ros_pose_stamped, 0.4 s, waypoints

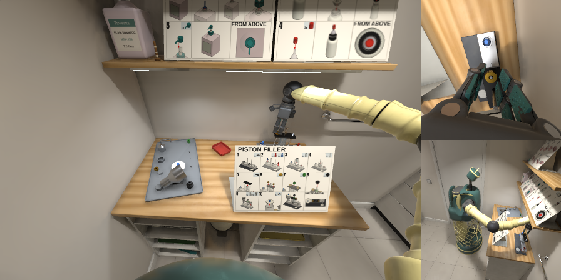R 852 -388 184, 0 0 -100, 86 -51 0, 31. Base. Camera 137 1 641, 79 2 -61, 3 -100 0
pose: {position: {x: 0.8516, y: -0.3876, z: 0.1836}, orientation: {x: -0.869, y: -0.494, z: 0.000, w: 0.001}}
gripper: {position: 0.0307}
base: {forward: 0.0000, left: 0.0000, turn_left: 0.000}

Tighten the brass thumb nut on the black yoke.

pose: {position: {x: 0.8517, y: -0.3873, z: 0.1832}, orientation: {x: -0.594, y: -0.804, z: 0.000, w: 0.002}}
